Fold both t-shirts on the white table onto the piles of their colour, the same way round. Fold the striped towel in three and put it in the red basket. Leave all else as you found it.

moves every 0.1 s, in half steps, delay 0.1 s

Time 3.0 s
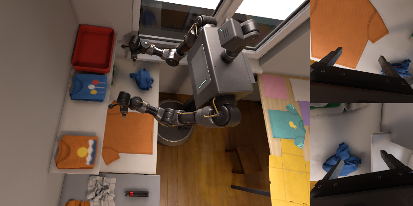C569 R498822464500600500490500599110e573774442 L486808346500600500490500599110e559762322

hold
L496488489501502506500
L490470473500504518500
L486458464499506524500
L484454462498508526500
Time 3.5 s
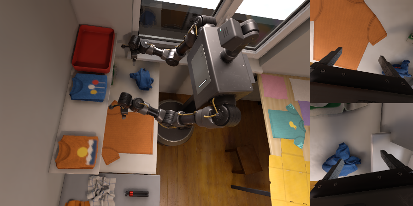C569 R498822464500600500490500599110e573774442 L484803343491600500492499600110e560764319

L482452461498508526500
L480450463499508524500
L475446464499508524500
L475444466500506527500
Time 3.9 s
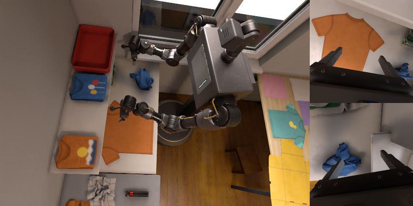C569 R498822464500600500490500599110e573774442 L480793335473596500498499600110e564766312

L476440468500506527500
L476438470498508526500
L474436470499506522500
L474436470500502516500
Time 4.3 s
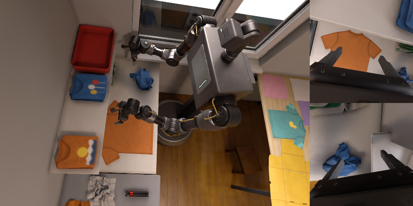C569 R498822464500600500490500599110e573774442 L475780328455589502503500600110e565767307

L470432471501500515500
L469430473499500512500
L469428473499500512500
L467426472499500512500
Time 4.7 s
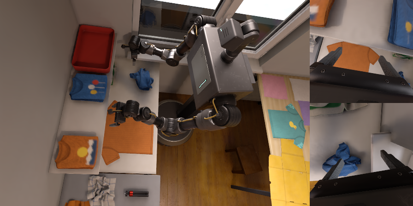C569 R498822464500600500490500599110e573774442 L468765322446584502504500600110e561765307

L463422473501500513500
L463420475501500513500
L460416477499498512500
L458414476499498512500
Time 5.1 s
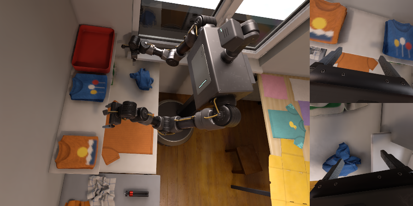C569 R498822464500600500490500599110e573774442 L461748316438579503504500600110e552759308

L457414474501500513500
L456410476501500515500
L469434485500500510500
L487468493
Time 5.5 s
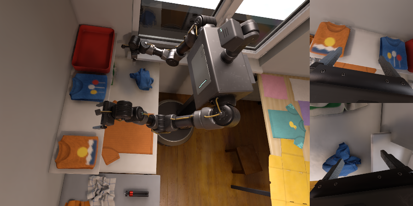C569 R498822464500600500490500599110e573774442 L451729311431573503504500600110e541750308

L498494500
hold
R500498500500500500460 L500500500500500500460
R500492490499500504460 L515520507500502500460
R499482475500500508460 L538550521498506498460
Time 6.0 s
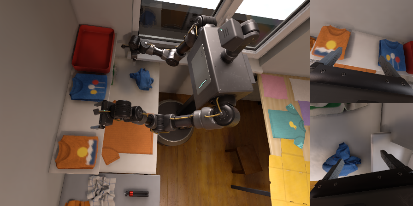C569 R498822464500600500490500599110e573774442 L451727311431572503504500600110e539747308

R500474463499500512460 L555566531499510496460
R501470461499500514463 L558568532501512496460e564552535
R499472461497500514500 L560570534501512496472e570550536
R498472463497500512500 L557568537499512496500e571544530
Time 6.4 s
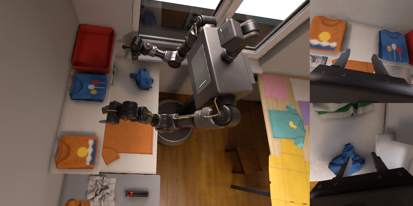C569 R498817457492600500490500599052e577775438 L460740316433574507510500599058e549757313

R498474463499500512500 L555564539499512496500e570540524
R499472461499500512500 L559564540499510496500
R499472461499500512500 L561560540499510496500e570536506
R499472461497500514500 L561558540501512496500e572530506
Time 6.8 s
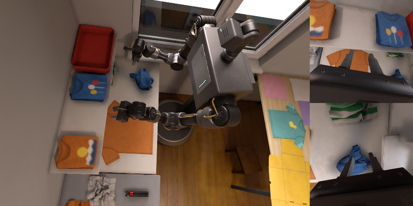C569 R497811449483598499490500600044e581776434 L473754325435575512518500598044e565766317

R498472463497500514500 L560556542499514496500e569526511
R498472463499500512500 L560556544498516491500
R498472463499500512500 L559554546496516489500
R498472463497500514500 L561552549496516489500
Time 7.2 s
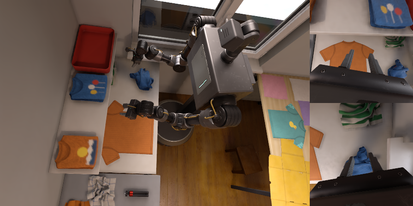C569 R497805440473596498490500600044e585777431 L486767333440578517528500596044e580772320

R499472461497500514500 L565552549494516488500
R499470461499500512500 L564548551496518489500
R499470461499498512500 L564548553496518489500
R498472463497498514500 L563546555496518489500
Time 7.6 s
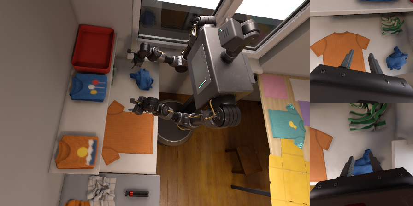C569 R497799432464593497490500600044e589777432 L499777344449583521540501592044e591775320

R498472463497500514500 L565544558496516489500
R496470462499500514500 L565542558496516489500
R498478471500500510500 L548530542497512493500
L522514519498506498500
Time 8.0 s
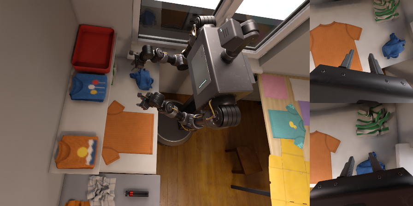C569 R496792424455589496490500599044e591777436 L513787356458588524551500586044e600776318

hold
hold
hold
hold
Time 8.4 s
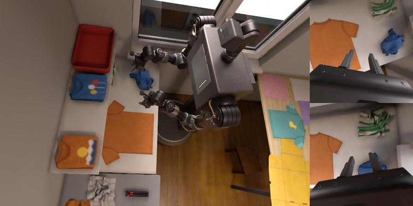C569 R496791422453588496490500599044e591777438 L516789359460588525553500585044e601776317

hold
B500500504
B500500511
B500500519
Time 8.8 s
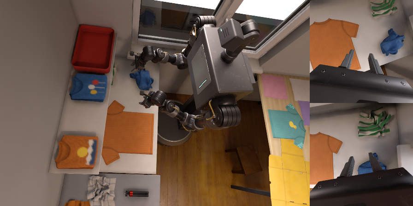C569 R496791422453588495490500599044e591777438 L516789359460588525553500585044e601776317

B500500527
R498498498 B500500534
L500500498 B500500540
R500500498 B500500545
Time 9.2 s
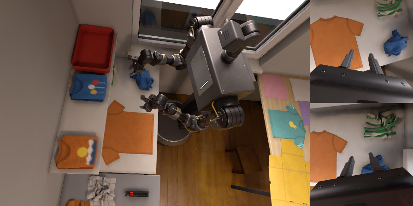C569 R492791412454588492482500598044e585777435 L518789351458588521546500589044e606776316

B500500552
B500500559
L500500498 B500500563
R500498498 B500500567
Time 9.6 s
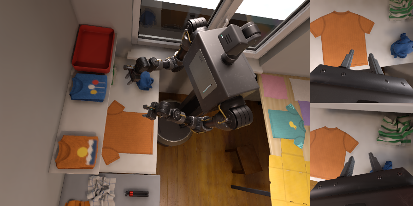C569 R488791392456588484467500594044e576777430 L522789335455588515532500595044e615776315

B500500571
B500500575
R500500500 B500500578
R500500498500498500500 B500500581
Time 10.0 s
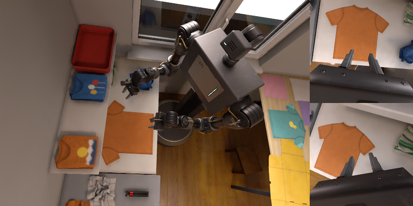C569 R486791364460588475447500585044e564777419 L532789315453588505511500599044e627776315

B500500582
B500500583
B500500584
L502498500 B500500583
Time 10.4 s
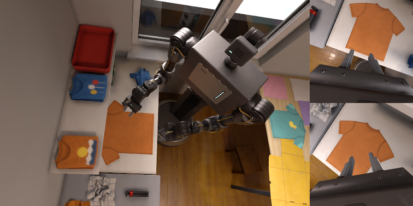C569 R493791331468588466427500569044e555777404 L549789296453588493486500599044e641776319

B500500582
B500500580
B500500576
B500500575
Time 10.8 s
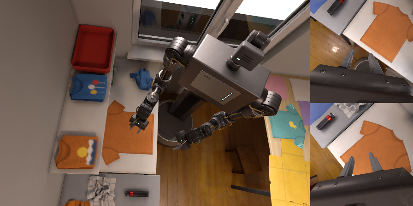C569 R507791301477588459413500549044e549777387 L570789281457588482462500592044e653776327

B500500572
B500500567
L500500500 B500500561
R500500502 B500500555
